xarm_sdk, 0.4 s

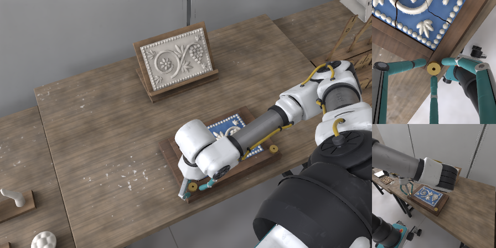R 312 -177 60, 0 0 -100, -96 27 0, 37, tips 0 -25 199, 22 12 200, -22 13 199. Base. Camera 51 97 997, 40 -37 -84, -68 -73 0
arm.set_servo_cartesian([312.4, -176.6, 60.3, -179.9, 0.0, -105.7])
arm.set_gripper_position(182)
arm.move_thumb(0.0, -24.9, 199.0)
arm.move_index(22.1, 12.2, 199.9)
arm.move_middle(-21.8, 12.7, 199.3)
base.move(0.0, 0.0, 0.0)

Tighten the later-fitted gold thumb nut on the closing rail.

arm.set_servo_cartesian([312.8, -176.2, 61.0, -179.8, 0.0, -51.5])
arm.set_gripper_position(181)
arm.move_thumb(0.0, -24.7, 198.9)
arm.move_index(22.2, 12.2, 199.8)
arm.move_middle(-21.8, 12.6, 199.6)
base.move(0.1, 0.0, 0.0)
